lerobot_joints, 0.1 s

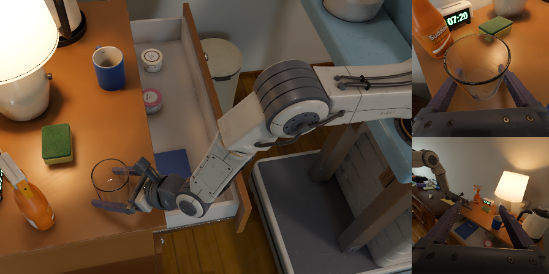R joints 94 19 142 51 97 11, 458 -315 1196, 82 57 -9, 58 -81 8, 80. L joints 1 74 88 136 45 14, 902 73 845, 71 -48 -51, -56 -83 0, 80. Torso joints 780. Camera 839 517 1675, -18 -53 -82, -97 22 7
{"right_j1.pos": 94.3, "right_j2.pos": 18.6, "right_j3.pos": 141.8, "right_j4.pos": 51.0, "right_j5.pos": 97.4, "right_j6.pos": 10.5, "right_grip.pos": 100, "left_j1.pos": 0.7, "left_j2.pos": 74.2, "left_j3.pos": 87.7, "left_j4.pos": 136.0, "left_j5.pos": 45.2, "left_j6.pos": 14.3, "left_grip.pos": 100, "t1.pos": 780.0}

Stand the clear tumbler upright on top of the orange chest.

{"right_j1.pos": 94.3, "right_j2.pos": 18.6, "right_j3.pos": 141.8, "right_j4.pos": 51.0, "right_j5.pos": 97.4, "right_j6.pos": 10.5, "right_grip.pos": 100, "left_j1.pos": 0.9, "left_j2.pos": 74.0, "left_j3.pos": 88.4, "left_j4.pos": 136.0, "left_j5.pos": 45.5, "left_j6.pos": 14.0, "left_grip.pos": 100, "t1.pos": 780.0}
